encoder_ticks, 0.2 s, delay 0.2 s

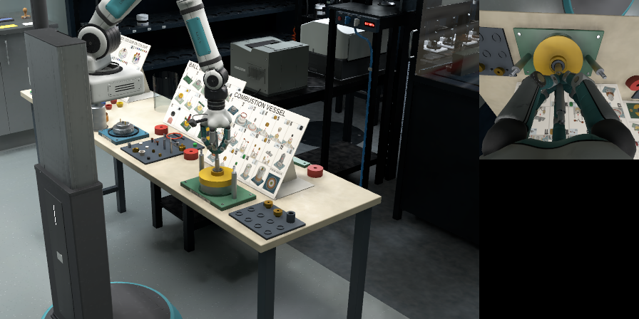R joints 53 35 125 0 19 -90, 306 -324 1015, 0 0 -100, 80 60 0, 6, tips 0 -10 146, 10 -3 147, 7 9 146, -7 10 147, -10 -3 146. Torso joints 902. Base. Camera -909 -1968 1855, 57 72 -40, 78 -62 1
2650,2448,3476,2051,2269,1020,6,0,-10,146,10,-3,147,7,9,146,-7,10,147,-10,-3,146,902,0,0,2048

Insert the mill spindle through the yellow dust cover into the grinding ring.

2650,2451,3475,2048,2266,1024,6,0,-11,146,11,-3,147,7,10,147,-7,11,147,-11,-3,146,902,0,0,2048
